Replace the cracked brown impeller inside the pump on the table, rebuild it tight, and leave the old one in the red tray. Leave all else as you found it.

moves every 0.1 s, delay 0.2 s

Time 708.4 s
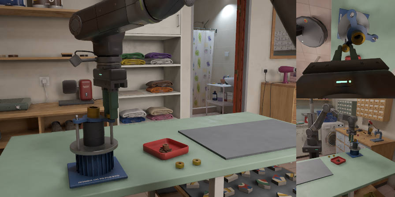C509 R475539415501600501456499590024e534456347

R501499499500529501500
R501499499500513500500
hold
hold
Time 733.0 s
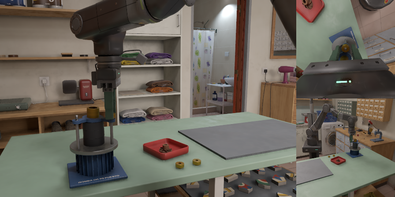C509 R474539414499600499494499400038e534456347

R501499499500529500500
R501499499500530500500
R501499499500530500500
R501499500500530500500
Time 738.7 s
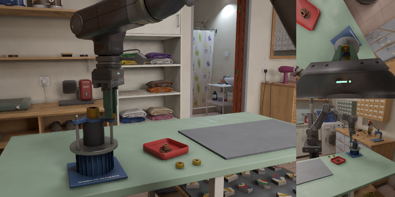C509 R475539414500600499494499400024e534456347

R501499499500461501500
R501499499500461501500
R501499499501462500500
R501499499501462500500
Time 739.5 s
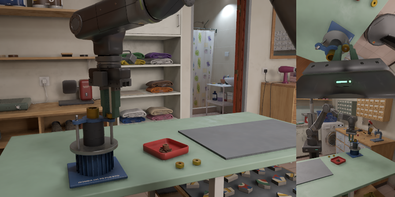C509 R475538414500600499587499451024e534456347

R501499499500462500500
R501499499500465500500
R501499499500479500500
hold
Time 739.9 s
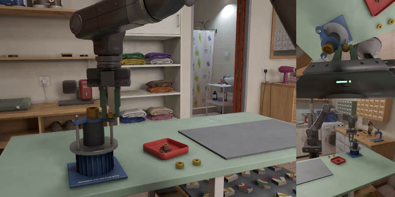C509 R475538414500600500599500515024e534456347

hold
hold
hold
R501498499
hold
R501499499
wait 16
R501499499500500500514
hold
hold
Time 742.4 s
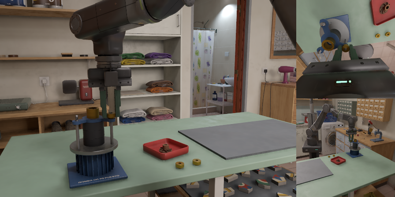C509 R475538414501600500596500527024e534456347

hold
hold
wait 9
R501499499500503500500
R501499499500514500500
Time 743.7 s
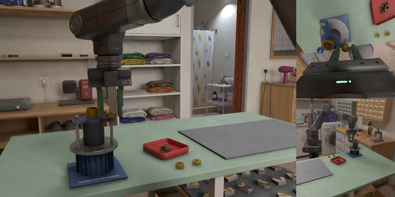C509 R475538414501600500596500527038e534456347

R501499499500525500500
R501499499500529500500
R501499499500530500500
R501499499500530500500
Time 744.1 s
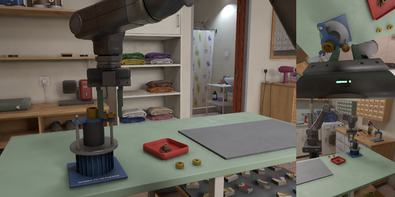C509 R475538414501600499600499501038e534457347

R501499499500530500500
R501499499500530500500
R501499499500530500500
R501499499500530500500
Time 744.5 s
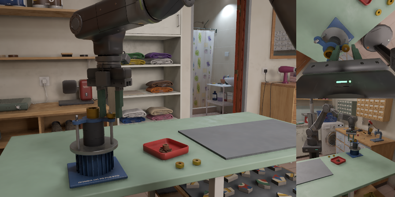C509 R475539414500600499590499455038e534457347

R501499499500530500500
R501499499500529500500
R501499499500529500500
R501499499500530500500
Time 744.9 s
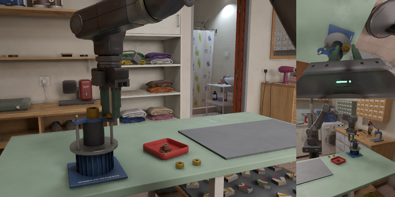C509 R475539414500600499564499423038e534456347

R501499499500530500500
R501499499500530500500
R501499499500530500500
R502499499500530500500
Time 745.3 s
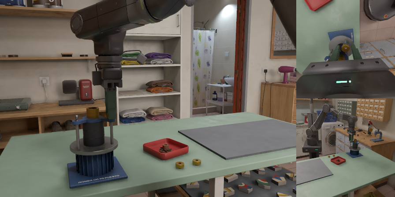C509 R474539414499600499518499402038e534456347

R502499499500530500500
R501499499500529500500
R500499499500529500500
R500499499500530500500
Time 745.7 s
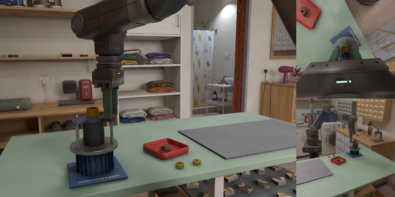C509 R475538415499600499471499404038e534456347

R501499499500530500500
R501499499500530500500
R501499499500530500500
R501499499500530500500
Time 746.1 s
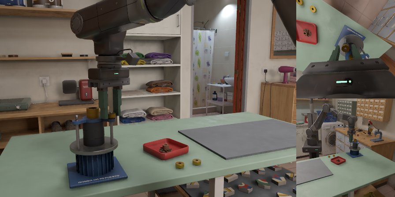C509 R474538415499600500432499427038e534456347

R501499499500530500500
R501499499500527500500
R501499499500515500500
hold
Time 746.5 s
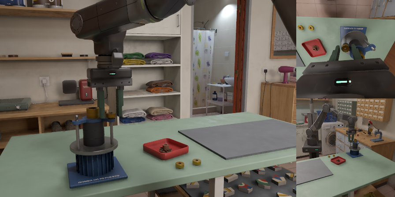C509 R475538415499600500406499465038e534456347

hold
R502499499500500501500
hold
R501499500500500500500
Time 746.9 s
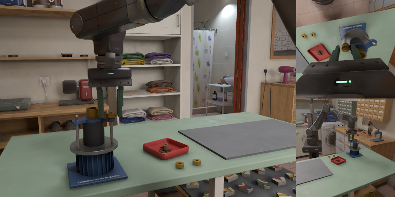C509 R475538415499600500404499473038e534456347

hold
R501499499
hold
hold
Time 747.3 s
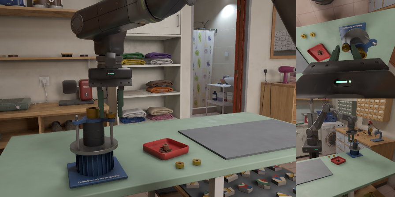C509 R475539415499600500404499473038e534456347

R501499499500500500496
hold
hold
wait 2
R501499499500500500496
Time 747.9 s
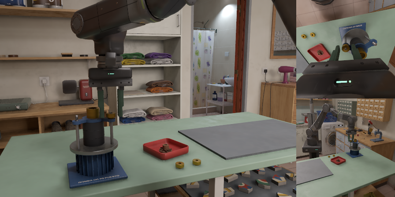C509 R475538415499600500404499473033e534456347

hold
R501499499500500500496
hold
R501499499500500500496
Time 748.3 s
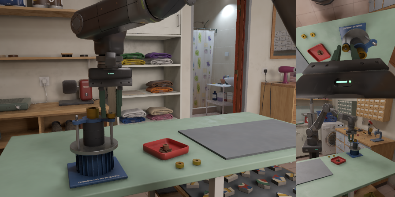C509 R475538415499600500404499473030e534456347

hold
R501499499500500500496
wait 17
R501499499500496500500
R501499499501482500500
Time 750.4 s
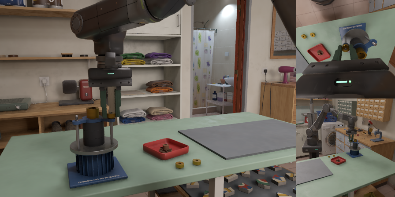C509 R475538415499600500404499473024e534456347

R501499499501468501500
R501499499500462500500
R501499499500461500500
R501499499500462500500
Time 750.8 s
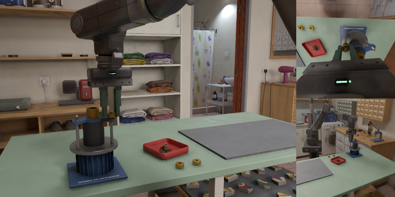C509 R475538415499600500418499442024e534456347

R501499499500462500500
R501499499500461500500
R501499499500461500500
R501499499500462500500
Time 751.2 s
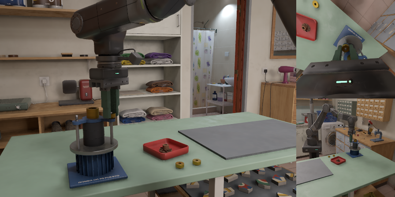C509 R475538415499600499465499406024e534456347

R501499499500462500500
R501499499500461501500
R501499499500461501500
R501499499500461500500
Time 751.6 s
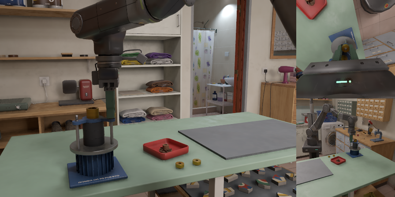C509 R475538414500600499523499403024e534456347

R501499499501461500500
R501499499501462500500
R501499499500462500500
R501499499500461500500
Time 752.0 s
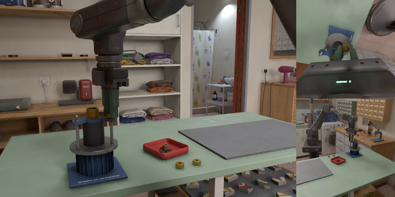C509 R475538414500600499574499433024e534456347

R501499499500461500500
R501499499500462500500
R501499499500462500500
R501499499500465500500
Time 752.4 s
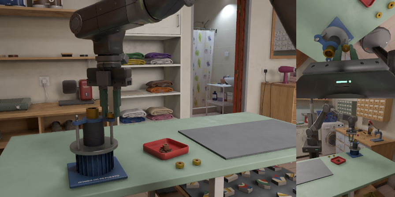C509 R475538414501600499598499480024e534456347

R501499499500479500500
hold
hold
hold
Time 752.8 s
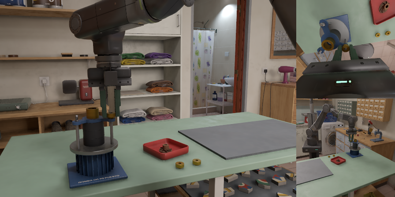C509 R475538414501600500596499527024e534457347

hold
R501498499
hold
R501499499
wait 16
R501499499500500500514
hold
hold
hold
hold
hold
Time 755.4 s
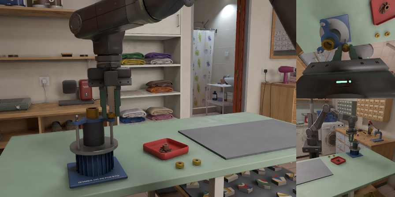C509 R475538414501600499596499527034e534457347

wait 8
R501499499500503500500
R501499499500514500500
R501499499500525500500
R501499499500529500500
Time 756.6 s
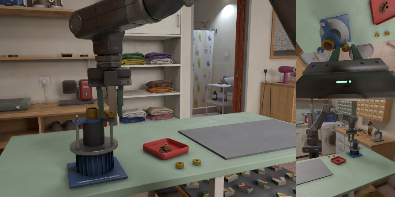C509 R475538414501600499598499522038e534457347

R501499499500530500500
R501499499500530500500
R501499499500530500500
R501499499500530500500
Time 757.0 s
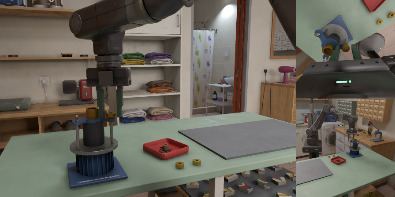C509 R475538414501600499597499477038e534457347

R501499499500530500500
R501499499500530500500
R501499499500530500500
R501499499500529500500
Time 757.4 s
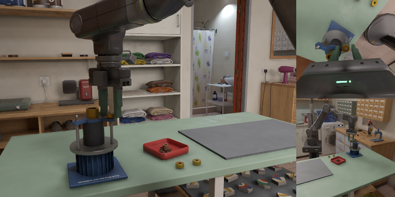C509 R475538414500600498577499436038e534457347

R501499499500529500500
R501499499500530500500
R501499499500530500500
R501499499500530500500
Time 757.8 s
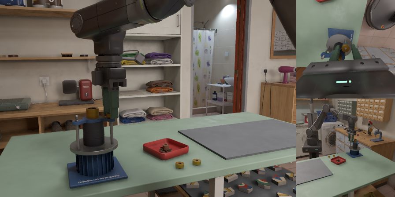C509 R474538414500600498546499411038e534456347

R501499499500530500500
R501499499500530500500
R501499499500530500500
R501499499500529500500
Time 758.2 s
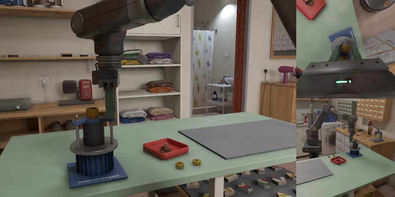C509 R474538414499600499494499400038e534456347

R501499499500529500500
R501499499500530500500
R501499499500530500500
R501499499500530500500
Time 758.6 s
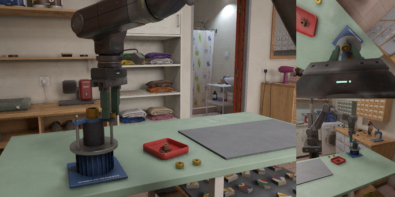C509 R474538415498600499451499413038e534456347

R501499499500530500500
R501499499500530500500
R501499499500530500500
R501499499500527500500
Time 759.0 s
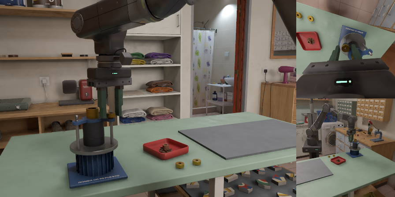C509 R474538415498600500420499440038e535456347

R501499499500515500500
hold
hold
hold
